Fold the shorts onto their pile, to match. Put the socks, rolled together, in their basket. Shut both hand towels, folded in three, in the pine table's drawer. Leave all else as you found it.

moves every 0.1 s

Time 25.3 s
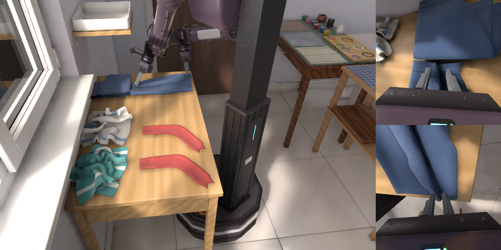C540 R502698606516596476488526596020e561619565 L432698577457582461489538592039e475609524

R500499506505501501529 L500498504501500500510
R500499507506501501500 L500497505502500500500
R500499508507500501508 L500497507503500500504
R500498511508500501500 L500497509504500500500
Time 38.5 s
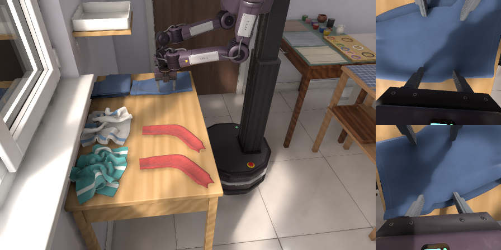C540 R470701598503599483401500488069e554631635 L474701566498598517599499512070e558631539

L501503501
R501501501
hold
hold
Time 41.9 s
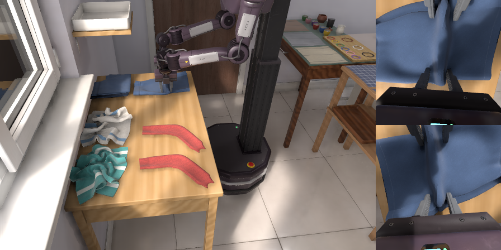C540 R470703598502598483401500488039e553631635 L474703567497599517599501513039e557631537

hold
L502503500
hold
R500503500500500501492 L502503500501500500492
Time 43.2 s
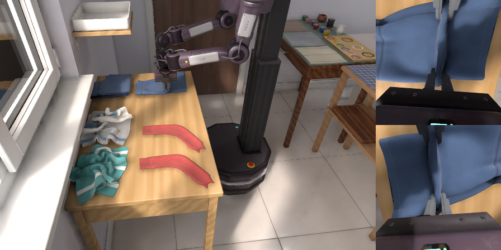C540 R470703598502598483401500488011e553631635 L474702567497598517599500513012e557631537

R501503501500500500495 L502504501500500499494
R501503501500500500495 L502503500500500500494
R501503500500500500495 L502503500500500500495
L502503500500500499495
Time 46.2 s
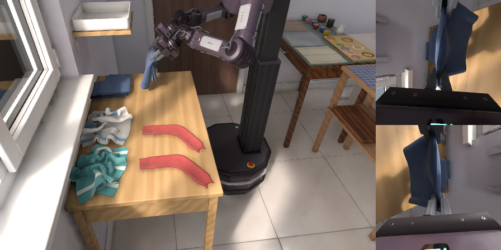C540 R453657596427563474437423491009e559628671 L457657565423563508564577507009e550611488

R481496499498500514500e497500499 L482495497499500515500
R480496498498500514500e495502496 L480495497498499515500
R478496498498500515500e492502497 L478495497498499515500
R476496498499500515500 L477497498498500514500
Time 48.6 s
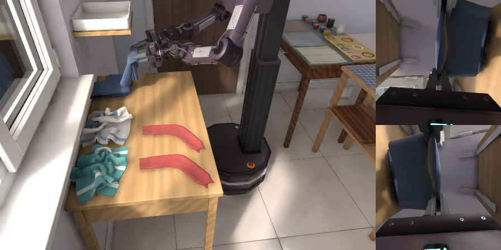C540 R432655594408526471474403496008e550629667 L436655562404526506526596502008e541614496

hold
hold
hold
hold
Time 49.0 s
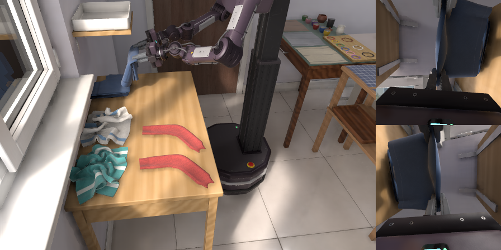C540 R432655594408526471474403496008e550629667 L436655562404526506526596502008e541614496

hold
R494499500 L494499500500499501500
R486499500499500501500 L486499499500499502500
R479499499499500502500 L480500499500500502500
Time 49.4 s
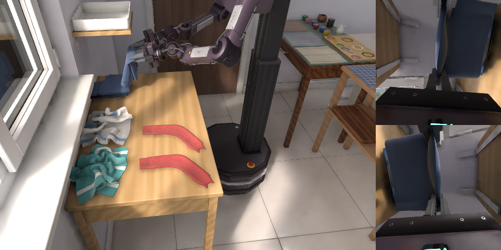C540 R428655594407525471475403497008e548630666 L432655562403525505525597502008e539615498

R476500498500500502500 L476500499500500502500
R475499497500500503500 L475499498500500502500
R476500498500500503500 L477499498500500502500
R477500498500500502500 L478500498500500503500
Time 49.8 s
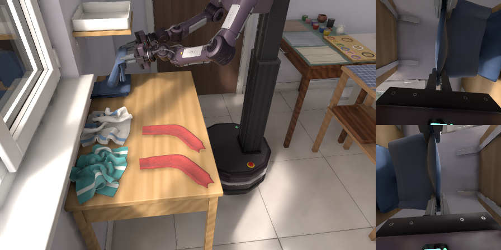C540 R416655592407521471479402497008e540629661 L420655561402522505522598502008e535615501

R478500499500500502500 L478500499500500503500
R479499499499500503500 L478500499499500502500
R480500499 L478500499499500502500
R480501498500500502500 L480501498500500502500
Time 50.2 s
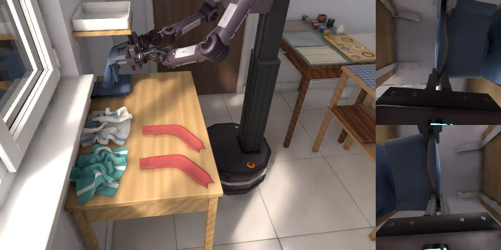C540 R406656592406518471482402497008e532628657 L410656560402518505518598502008e530615507

R479501497 L480501498500500502500e486496513
R478502497500500501500 L479501497
R478502497500500501500 L478502497500500502500
R478504499500500501500 L479503497
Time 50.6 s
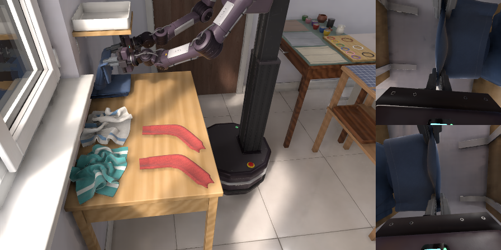C540 R395657590406516471484401497008e524625651 L400658558401516505516599502008e524614513

R480504500500500501500 L481503498
R484504499500500501500 L484503498500500501500
R489505499500500501500 L488504498
R495506500500500501500 L494505499499500501500
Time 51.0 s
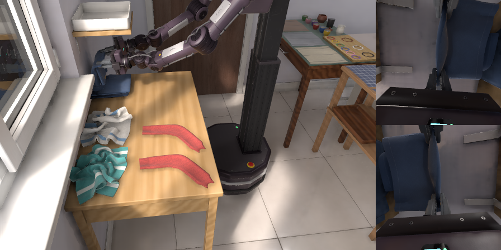C540 R388660589405514471486401497008e517621645 L392660558401515505515599502008e519613521

R499508500500500501500 L499507500
R501510500 L501510500500500501500
R502513500 L501513500
R502516501 L501516500
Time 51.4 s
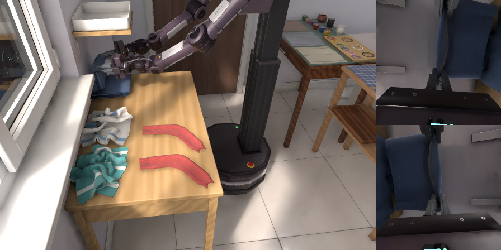C540 R388666589405514471486401497008e514620641 L392666558401514505514599501008e518613528

R502516501 L502517499
R503516501 L503515499
R505515500500500499500 L505514500500500499500
R509514501500500498500 L510513501500500498500
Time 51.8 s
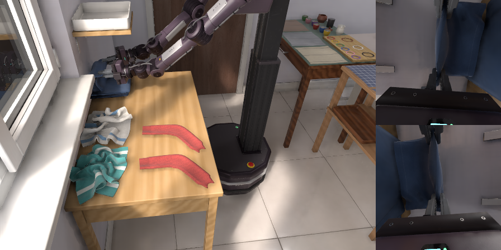C540 R389674589406515471485401498008e511616635 L392674558401515506515599501008e516612541

R513513502500500498500 L515512502500499497500
R513510502501500498500 L515509500
R511505501 L511505500500500499500
R507501501 L506501501
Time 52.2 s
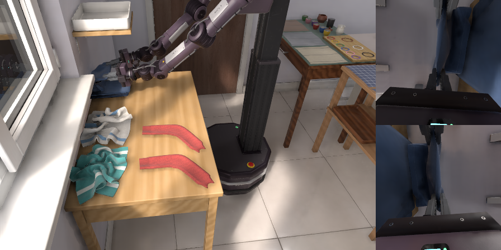C540 R393678590406517471483401497008e514619636 L397678558402517505517598502008e519614540

R503500501
hold
hold
L503497499
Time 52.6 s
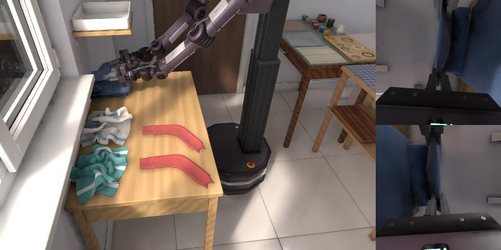C540 R393678590406517471483401497008e514619636 L397678559402517505518598502008e519614540

hold
R503497501
hold
hold
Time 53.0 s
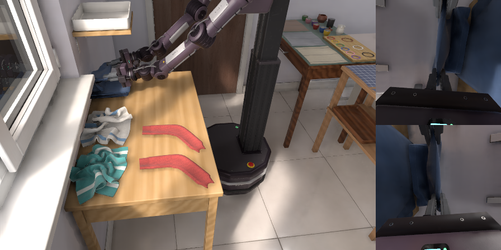C540 R394678590406517471483401497008e515619637 L397678558402517505518598502008e519615539

hold
hold
R505498501 L506497500
R510498502500500499500 L510497501500500499500
R514497502 L514498501
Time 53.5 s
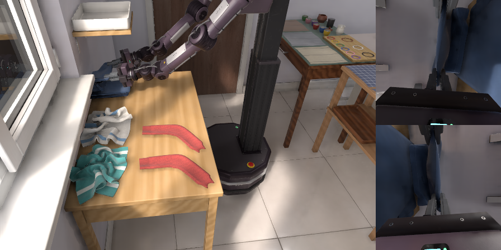C540 R395678590406518471482402497008e517621639 L399678559402518505518598502008e521616534

R516497501500500499500 L516497501500500499500
R516497502500500498500 L517498502500500498500
R516498502500500498500 L516497502
R516500502500500498500 L517499502501500498500
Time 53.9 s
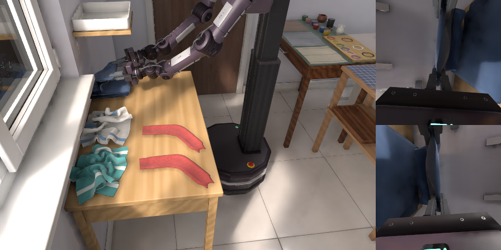C540 R402677591407521471480402496008e524625645 L405678559402521505521598502008e525618525

R517501502500500498500 L517500501501500497500
R517501502500500498500 L516501501
R516502502500500497500 L515502502500501498500
R514504502500500497500 L514504502500500497500
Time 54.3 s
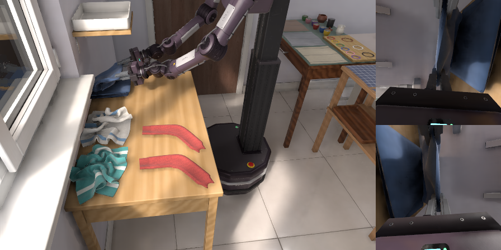C540 R409678592407524471476403496008e530628650 L412678560403524506525597503008e530619519

R511506501500500497500 L512507501500500497500
R509509502500500497500 L510510501501500497500
R508512502501500497500 L508513500501500497500
R506512502501500498500 L506512500500500498500
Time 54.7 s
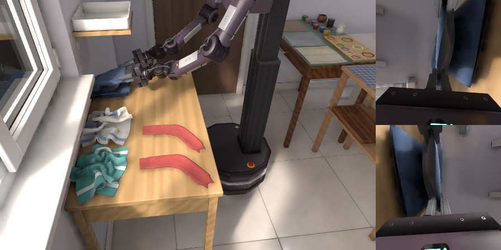C540 R413683592409529471471404496008e532628651 L416683561404529506529596504008e532620518

R503509501500500498500 L504508500500500498500
L502503500
R501500500
L501499500
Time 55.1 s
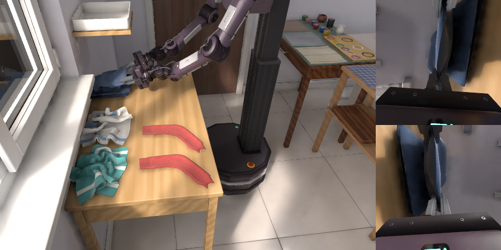C540 R413685592409531471469405496008e532628650 L417686561405531506531595504008e532621519

L501499500
hold
hold
hold
R500500500
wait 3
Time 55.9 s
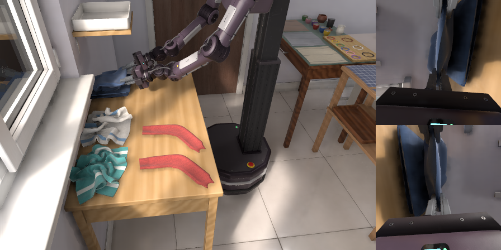C540 R413686592409531471469405496008e532628650 L417686561405531506531595504008e532621519

R503498501500500501500 L503498500500500501500
R506497501500500502500 L506498500499500502500
R508496501500500502500 L509497501499500502500
R508495502500500503500 L511495501500500503500
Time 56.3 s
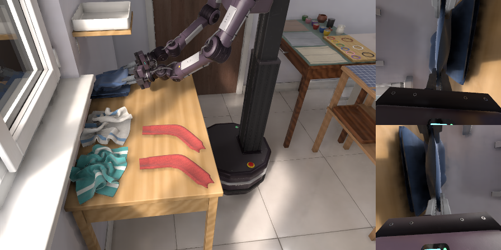C540 R415685593408528471472404496008e534629651 L420685561404528505529596503008e533621518

R509495501499500503500 L511495501500500503500
R508496501499500503500 L511496501500500503500
R506496501500500503500 L508496501500500503500
R505498501 L505497501
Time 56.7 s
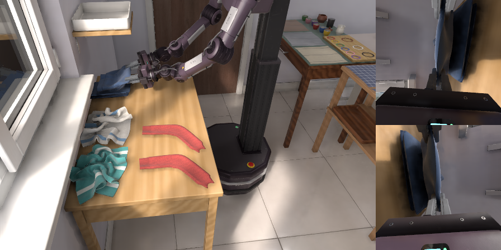C540 R418683593407524471476403496008e536629652 L423684561403524505525597503008e536622517

L503498501
hold
hold
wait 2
R502501500 L502501500
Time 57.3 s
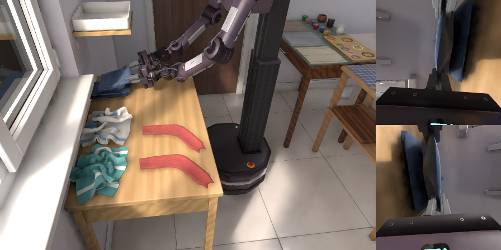C540 R419684593407524471476403496008e537630652 L424684561403524505525597503008e536622517

R503503500 L502503500
R503505500 L501504500500500499500
R502505501500500499500 L501504500
R501504501 L501505500500500499500
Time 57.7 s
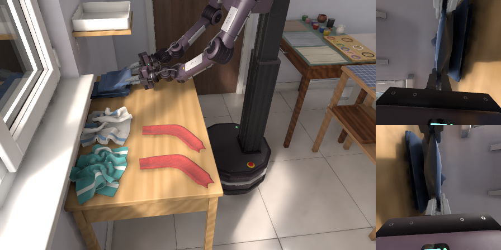C540 R419686593408525471475403496008e537630652 L424686561403526506526597503008e536623518

R501504501500500499500 L501505500
R501505500500500499500 L501505500500500499500
R501505500 L501505500
R501505499500501499500 L500505499500500499500
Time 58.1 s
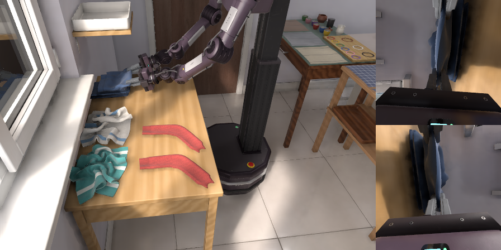C540 R419689593408526471474404496008e536629651 L424689561404527506527596503008e536623520

R501504499 L500505499
R500504500500500499500 L500504500
R500505501 L500505500500500499500
R499504500500500499500 L499504500
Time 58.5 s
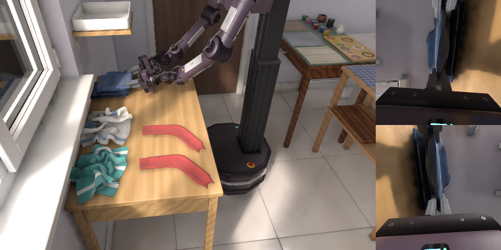C540 R419691593408528471472404496008e535629649 L423691561404528506528596503008e535623521

R498504499 L498504499500500499500
R497504499500500499500 L498504499
R497503499 L496502498
R496500499 L495500499
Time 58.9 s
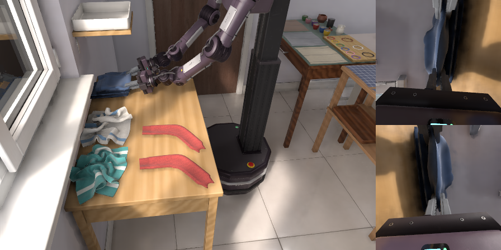C540 R417693592409529471471404496008e533629647 L422693561404529506529596503008e534623523

R495499499 L495500499
R495499499 L496499499
R496499499 L496499499
R496499499 L495499499
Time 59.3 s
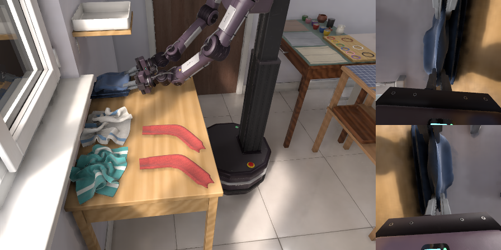C540 R415693592409529472471404496008e531628645 L419693560404529506529596503008e533623525

R495499499 L495500499
R497500500 L497500499
hold
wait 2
L501499500
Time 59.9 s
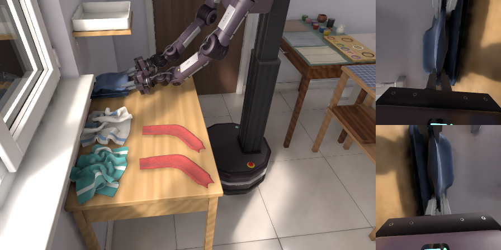C540 R414693591409529471471404496008e529627644 L418693560404529506529596503008e532622526

R502499500 L502499500
R504499500 L504500500
R506499501 L507500500
R508500501 L509500500
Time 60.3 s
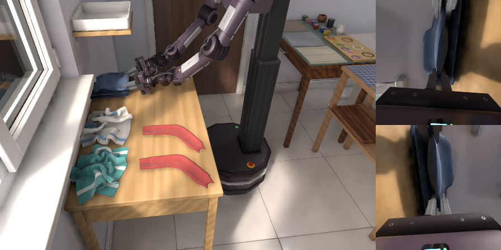C540 R415693592409529472471404496008e530628645 L420693560404529506529596503008e533623525

R509500500 L509500500
R508499500 L508500500
R506499500 L506499500
R504499500 L505499500
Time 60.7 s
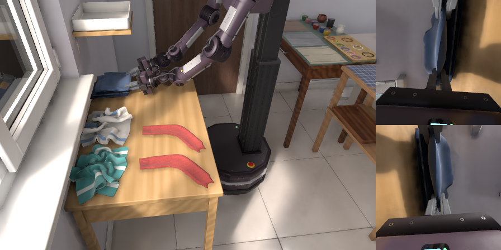C540 R418693591409529472471404496008e533629646 L422693560404529506529596503008e534623523

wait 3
R501499500
R501498500500500500505
L501498499
R501497500500500500514 L501497499500500500505
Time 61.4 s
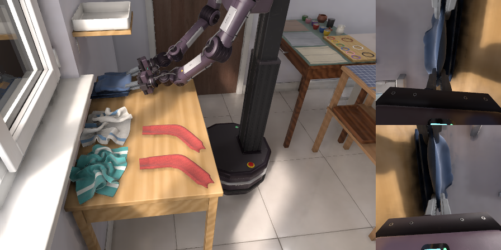C540 R418693591409529472471404496009e533629647 L423693560404529506529596503008e535623523

R500497500 L501496500
R501500500500500499494 L500496501500500500508
R500499500 L500497500
R500498500 L500497500500500500506
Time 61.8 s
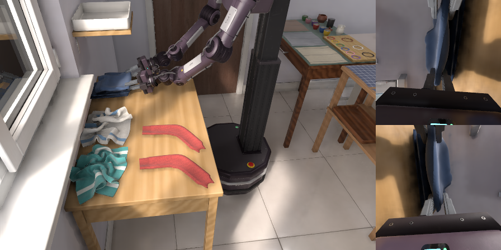C540 R418692591409529472471404496022e533629647 L422692560404529506529596503016e535623522

R500498500500500500514
R501498500500500500509 L501498500500500500505
hold
R503499502500500500513 L503500500500500499503
